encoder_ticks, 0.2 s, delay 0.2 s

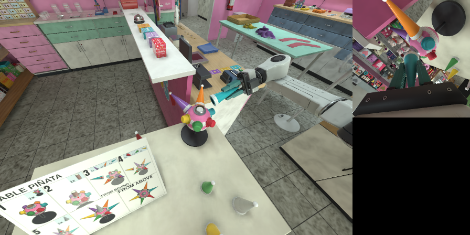R joints 71 71 -92 61 -40 92 16, 811 -169 1064, 2 92 -38, -49 -32 -81, 31. Torso joints 485. Base. Head -20 52. Camera 513 169 1399, 58 -21 -79, -34 -94 0
2857,2852,1004,2746,1598,3095,2233,31,485,0,0,2048,1821,2639

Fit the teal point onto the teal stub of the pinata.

2780,2806,978,2486,1625,3221,2071,0,485,0,0,2048,1822,2637
